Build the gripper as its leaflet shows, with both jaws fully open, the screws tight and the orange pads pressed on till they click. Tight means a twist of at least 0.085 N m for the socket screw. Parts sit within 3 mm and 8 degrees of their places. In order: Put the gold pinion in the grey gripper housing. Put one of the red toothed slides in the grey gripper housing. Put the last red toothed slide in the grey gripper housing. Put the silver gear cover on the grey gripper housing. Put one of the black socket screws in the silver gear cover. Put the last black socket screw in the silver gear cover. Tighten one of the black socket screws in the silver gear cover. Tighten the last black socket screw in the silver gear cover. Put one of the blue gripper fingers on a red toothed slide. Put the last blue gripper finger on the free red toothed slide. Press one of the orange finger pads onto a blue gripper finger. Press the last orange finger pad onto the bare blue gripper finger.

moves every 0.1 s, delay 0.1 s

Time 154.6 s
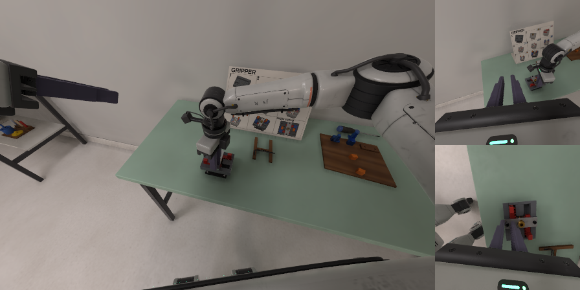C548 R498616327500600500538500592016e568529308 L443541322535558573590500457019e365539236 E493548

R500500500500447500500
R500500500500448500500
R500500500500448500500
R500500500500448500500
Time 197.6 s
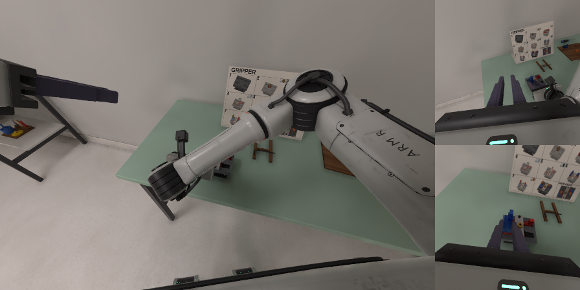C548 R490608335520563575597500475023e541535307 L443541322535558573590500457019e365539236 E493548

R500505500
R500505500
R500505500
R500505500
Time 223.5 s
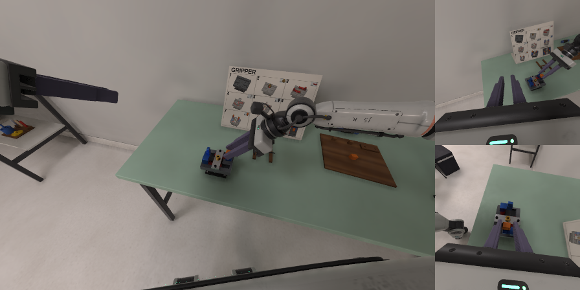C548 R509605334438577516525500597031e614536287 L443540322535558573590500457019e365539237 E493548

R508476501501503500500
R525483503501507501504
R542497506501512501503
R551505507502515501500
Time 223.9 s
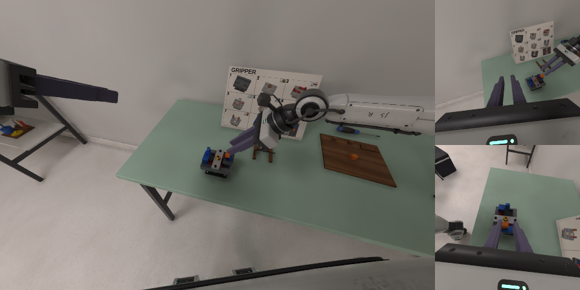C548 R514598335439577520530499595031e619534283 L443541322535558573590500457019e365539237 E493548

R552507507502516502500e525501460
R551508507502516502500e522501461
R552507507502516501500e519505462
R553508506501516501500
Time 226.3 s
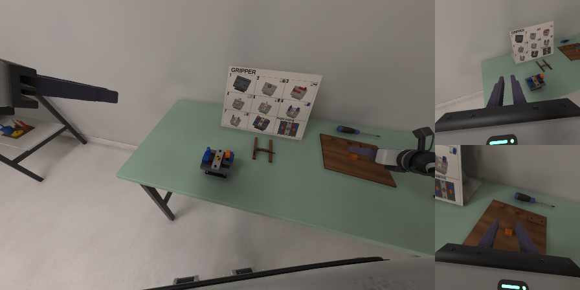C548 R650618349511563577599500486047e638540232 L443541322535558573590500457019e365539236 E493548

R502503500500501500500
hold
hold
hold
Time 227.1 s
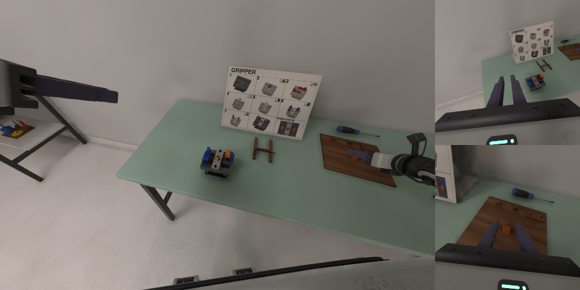C548 R652624349513563576599500483047e638541235 L443541322535558573590500457019e365539236 E493548

R500508500
hold
R500501499500501500500
R500500500500501500467
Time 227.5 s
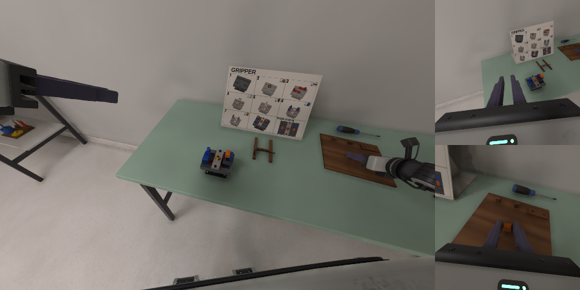C548 R652628349513563576599500483033e638542236 L443541322535558573590500457019e365539236 E493548

hold
hold
hold
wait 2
R491490501500497500500
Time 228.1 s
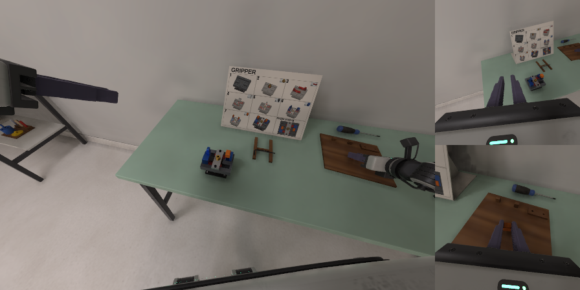C548 R652628349514563576598500482022e638542236 L443541322535558573590500457019e365539236 E493548

R480480503500494500500
R466480505500491500500
R453482508500487500500
R447483508500485500500
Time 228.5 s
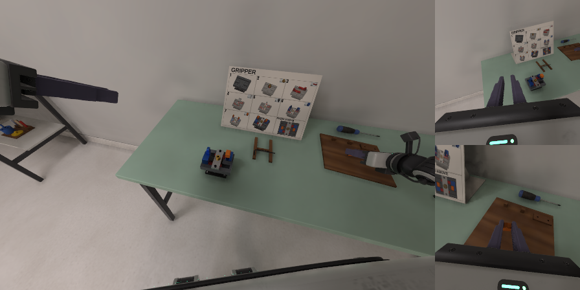C548 R643621351508563577600500490022e638540234 L443541322535558573590500457019e365539237 E493548

R446484508500485500500
R445484507500485500500
R445485506500485501500
R445486505500485501500
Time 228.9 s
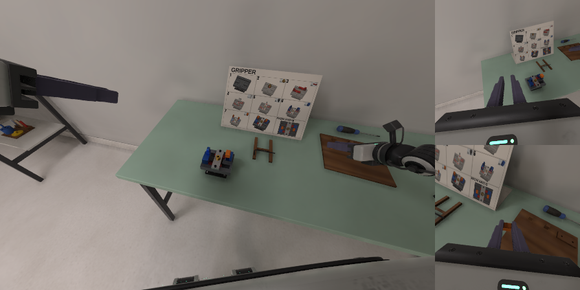C548 R620614354491563577599499513022e638539236 L443541322535558573590500457019e365539236 E493548

R445487504500485500500
R445487502500485500500
R445487501500485500500
R444487500500485501500
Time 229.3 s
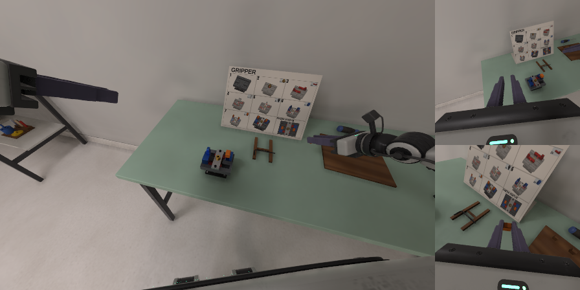C548 R595608356473563573594500535022e637538241 L443541322535558573590500457019e365539236 E493548

R444489498500485501500
R445490497500485500500
R445490496500485500500e494496525 Le499500500
R445491494500486500500e493496527
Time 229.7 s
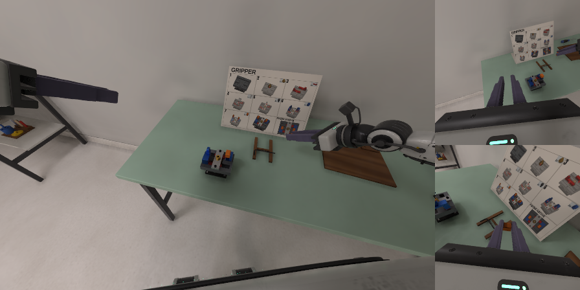C548 R571602355457563565583500555022e636538250 L443541322535558573590500457019e365539237 E493548

R445491493500486500500e491497529
R445493492500486500500e489497529 Le499498498
R445493492500486501500e487497529
R445494489500485501500e485496529
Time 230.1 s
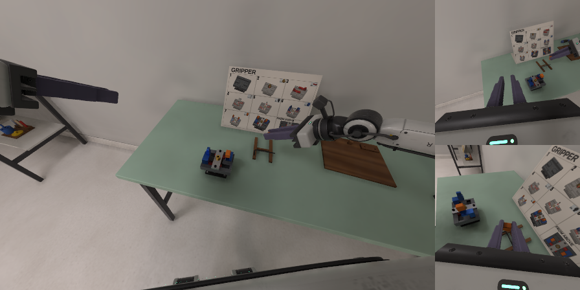C548 R546599353445563554569500572022e632537262 L443541322535558573590500457019e365539236 E493548

R446495488500485500500
R446495488500486500500
R446496487500486500500
R447496486500486500500
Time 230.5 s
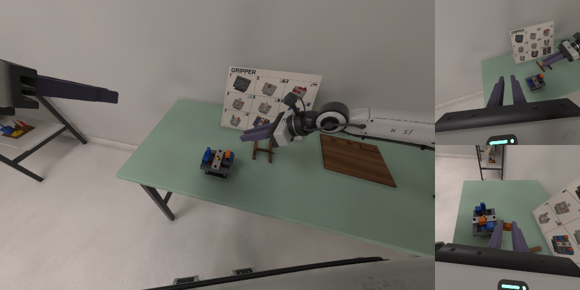C548 R522597348434563540552500586022e624535276 L443541322535558573590500457019e365539236 E493548

R447496486500487501500e474498529
R450497487500488501500e470498529
R456498488500488500500
R470505492500492500500
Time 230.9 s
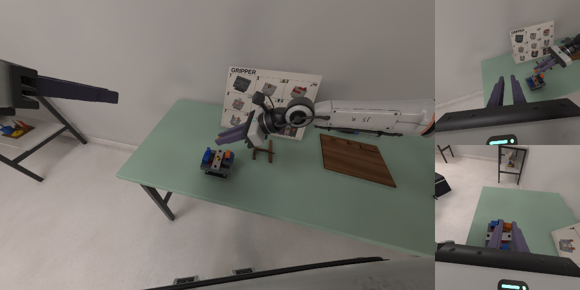C548 R499595342427563526533500594022e612535289 L443541322535558573590500457019e365539236 E493548

R484510496500496500500
R494507498
hold
hold
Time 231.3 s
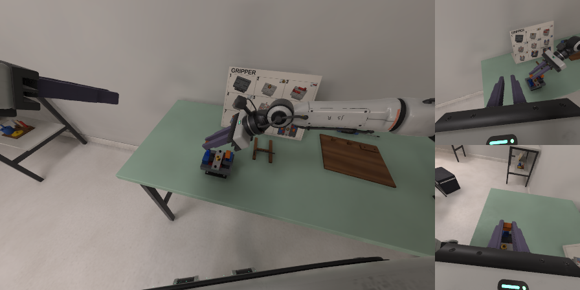C548 R490598340425563519525500597022e606537294 L443541322535558573590500457019e365539236 E493548

hold
hold
R501502500
R502504501
R502505501501500501500
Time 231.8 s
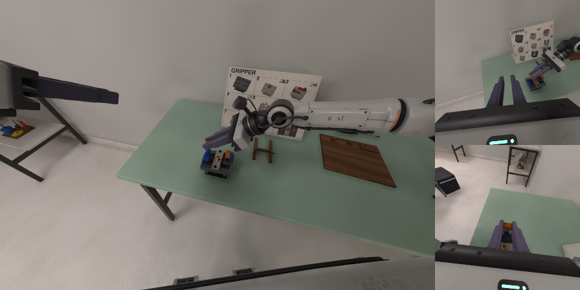C548 R490598339425563519525500597022e606538294 L443541322535558573590500457019e365539236 E493548

R501504500
R501504500
R501504500
R500505500
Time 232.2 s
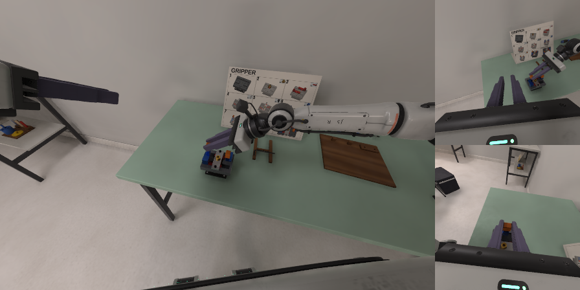C548 R490600340425563520525500597022e606539294 L443541322535558573590500457019e365539236 E493548

R500505500
R500505500
R500506500
R500506500
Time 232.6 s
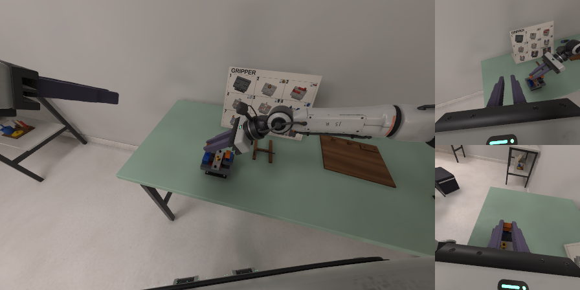C548 R491602340425562520525500597022e606540294 L443541322535558573590500457019e365539236 E493548

R500505500
R500505500
R500505500
R500505500
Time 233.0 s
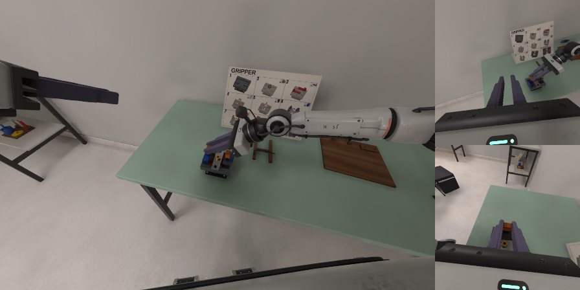C548 R490605340425562520525500597022e606541294 L443541322535558573590500457019e365539236 E493548

hold
hold
R500502500
R499501501
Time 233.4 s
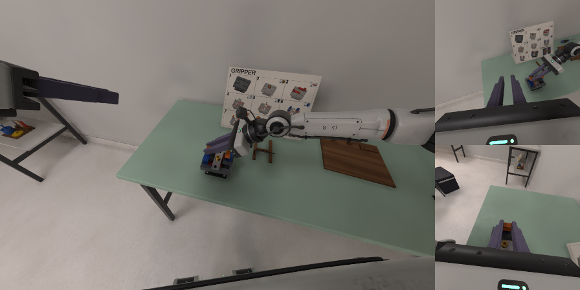C548 R490605340424562520525500597022e606542294 L443541322535558573590500457019e365539236 E493548

hold
R499501500500500499515
R500501500500500499509
R500501500500500500500
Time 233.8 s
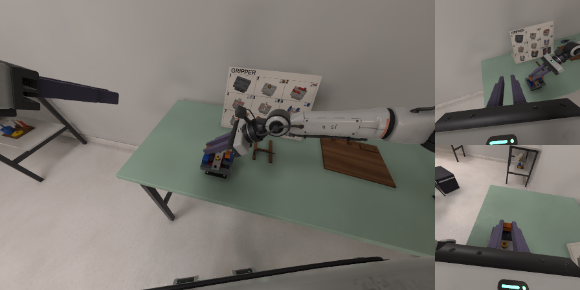C548 R490605340425563520525500597022e605541295 L443541322535558573590500457019e365539236 E493548

hold
hold
hold
hold
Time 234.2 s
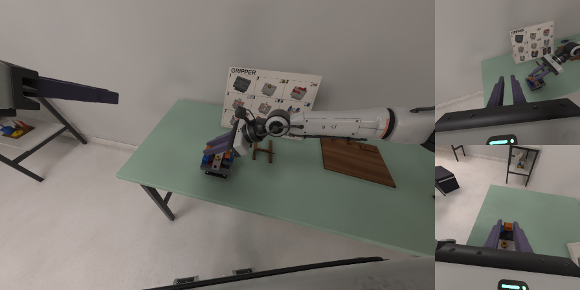C548 R490605340425563520525500597031e605541294 L443541322535558573590500457019e365539236 E493548

hold
R500487500
R503475499500500500514
R514469497
R525468494500500500530
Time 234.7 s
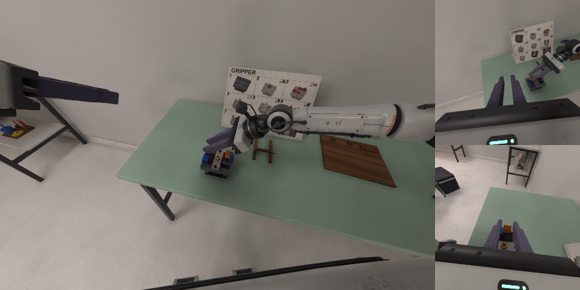C548 R491600340425563520525500597031e607539294 L443541322535558573590500457019e365539236 E493548

R532469492
R534471491500499500535
R532474491
R528477492500500500506
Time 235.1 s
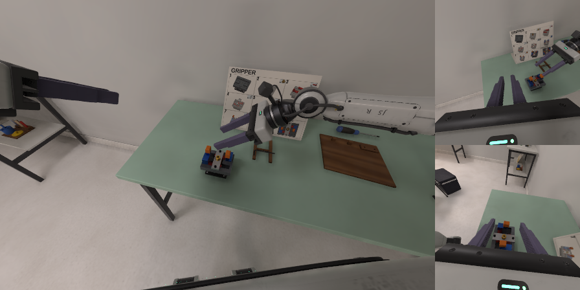C548 R504586336425563520526499597074e618535284 L443541322535558573590500457019e365539236 E493548

R522482494
R515488496
R507495498499499500500
hold
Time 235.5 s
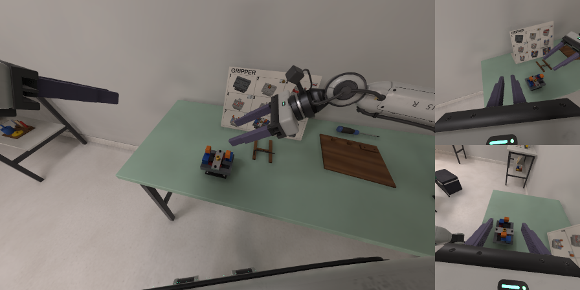C548 R514578334425563520526499597080e625534275 L443541322535558573590500457019e365539236 E493548

R500500500
hold
hold
hold
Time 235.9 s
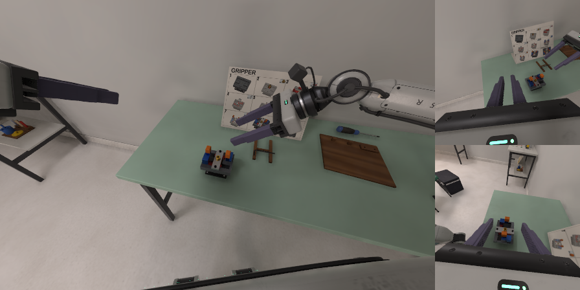C548 R514578333425563519525500597080e625534275 L443541322535558573590500457019e365539236 E493548

hold
hold
hold
hold
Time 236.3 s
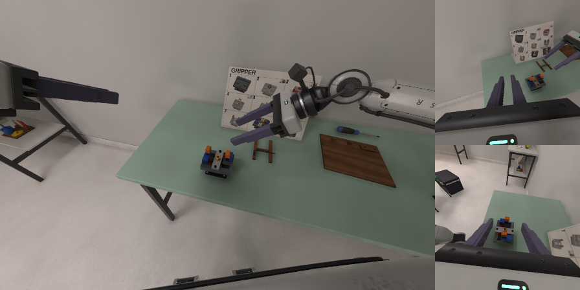C548 R514578333425563519525500597080e625534275 L443541322535558573590500457019e365539236 E493548

hold
hold
hold
hold
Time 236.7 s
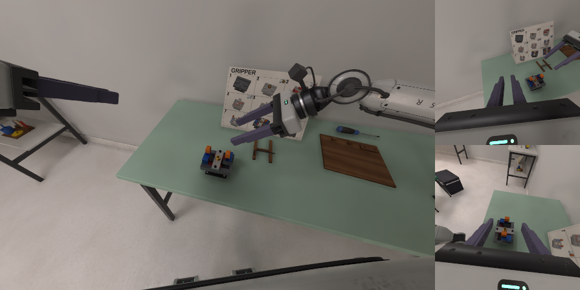C548 R514578333425563519525500597080e625534275 L443541322535558573590500457019e365539236 E493548

done
